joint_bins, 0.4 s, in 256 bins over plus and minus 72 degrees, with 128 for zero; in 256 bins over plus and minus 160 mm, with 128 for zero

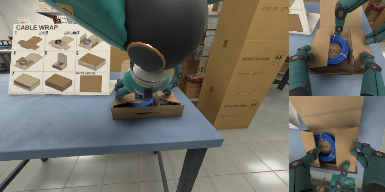R joints 85 72 -79 103 -86 64 -19, 495 -228 938, 16 19 -97, -35 -91 -24, 82, tips 0 -52 145, 12 51 146, -12 43 147. L joints 110 12 -104 101 -142 69 24, 459 -158 928, 73 -25 -63, -35 -93 -4, 126, tips 0 75 146, 12 -74 146, -12 -71 148. Torso joints 482. Base. Head -25 27. Camera 191 -39 1067, 81 -38 -46, -42 -91 0

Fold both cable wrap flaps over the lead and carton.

128 128 128 128 128 128 128 174 128 128 128 128 128 128 128 132 127 128 127 127 127 128 129 127 255 128 128 128 128 128 128 128 125 127 128 128 128 128 128 128
